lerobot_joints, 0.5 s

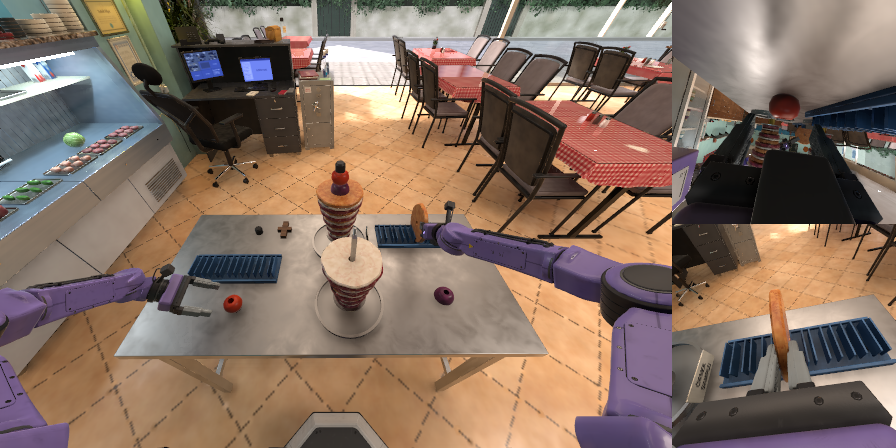R joints 95 49 55 81 20 28 81, 719 -332 127, 82 1 -58, 1 -100 0, 15. L joints 102 62 24 71 30 -81 68, 461 387 64, 8 -84 -54, 100 10 0, 78. Torso joints 779. Base. Head 0 45. Camera 132 0 718, 71 0 -70, 0 -100 0
{"right_j1.pos": 94.8, "right_j2.pos": 48.6, "right_j3.pos": 54.6, "right_j4.pos": 81.0, "right_j5.pos": 20.0, "right_j6.pos": 27.7, "right_j7.pos": 80.7, "right_grip.pos": 16, "left_j1.pos": 101.7, "left_j2.pos": 62.2, "left_j3.pos": 23.6, "left_j4.pos": 70.9, "left_j5.pos": 30.3, "left_j6.pos": -81.3, "left_j7.pos": 68.5, "left_grip.pos": 83, "t1.pos": 778.7, "forward.pos": 0.0, "left.pos": 0.0, "turn_left.pos": 0.0, "pan.pos": 0.1, "tilt.pos": 44.8}

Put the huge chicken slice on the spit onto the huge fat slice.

{"right_j1.pos": 103.9, "right_j2.pos": 54.7, "right_j3.pos": 50.9, "right_j4.pos": 90.8, "right_j5.pos": 23.5, "right_j6.pos": 29.6, "right_j7.pos": 74.5, "right_grip.pos": 0, "left_j1.pos": 101.9, "left_j2.pos": 62.4, "left_j3.pos": 23.5, "left_j4.pos": 71.1, "left_j5.pos": 30.1, "left_j6.pos": -81.2, "left_j7.pos": 68.4, "left_grip.pos": 83, "t1.pos": 778.8, "forward.pos": 0.0, "left.pos": 0.0, "turn_left.pos": 0.0, "pan.pos": 0.2, "tilt.pos": 44.8}
